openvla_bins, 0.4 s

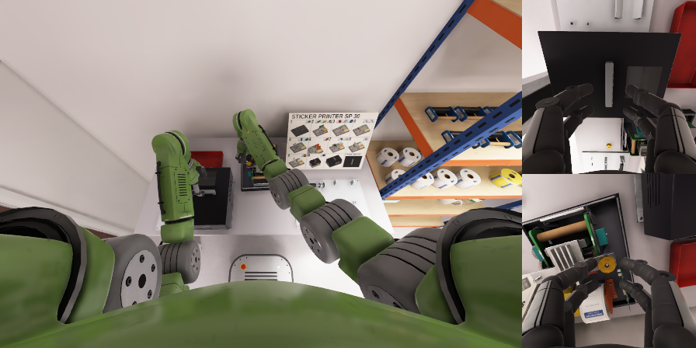R -59 -67 861, 0 50 87, -99 -15 8, 32, tips 19 -24 146, 18 24 146, -18 24 147, -18 -24 147. L -253 46 710, 0 50 87, 0 -87 50, 46, tips 18 31 147, 18 -31 146, -18 -31 147, -18 31 146. Base. Head 0 60. Camera 827, 0 -50 -87

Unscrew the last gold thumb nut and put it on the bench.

132 129 127 128 157 178 65 128 128 128 128 128 128 128 128 128 128 128 128 128 128 128 128 128 128 94 128 128 128 128 128 128 128 128 128 128 128 128 128 128 128 128 128
